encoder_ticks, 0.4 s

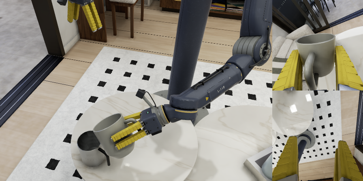R joints 71 35 -84 104 109 -108 91, 558 -161 904, 0 0 -100, 20 -98 0, 110. L joints 21 23 -20 67 89 -37 101, 728 249 722, 74 -51 -44, -67 -59 -44, 98. Camera 974 606 1325, -50 -53 -68, -74 68 1
2861,2451,1093,3236,3287,816,3086,110,2288,2309,1826,2813,3056,1631,3193,98

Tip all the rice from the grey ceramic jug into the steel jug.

2861,2451,1093,3236,3287,816,3086,110,2349,2295,1786,2760,2916,1632,3247,89
